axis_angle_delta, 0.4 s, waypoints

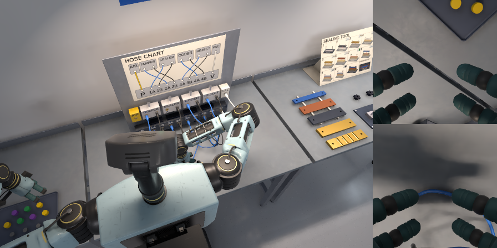R 323 -146 37, 0 0 -100, -10 100 0, 29, tips 19 -22 109, 19 23 110, -19 26 110, -19 -23 110. L 330 461 221, 9 -12 -99, 76 65 -1, 40, tips 19 28 113, 19 -28 113, -19 -28 112, -19 28 112. Base. Camera -204 -28 1115, 58 -17 -80, -33 -95 -4

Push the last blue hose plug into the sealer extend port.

right position: -1.5 -0.8 -4.4; rotation: -0.12 0.18 -0.98 1.0; gripper: 2.7; thumb: 0.0 0.1 -0.1; index: 0.0 -0.3 -0.2; middle: 0.0 -0.4 -0.2; ring: 0.0 0.3 -0.2
left position: 0.0 0.0 0.0; gripper: 4.1; thumb: 0.0 0.0 -0.1; index: 0.0 0.0 -0.1; middle: 0.0 0.0 0.0; ring: 0.0 0.0 0.0
base: 0.0 0.0 0.0
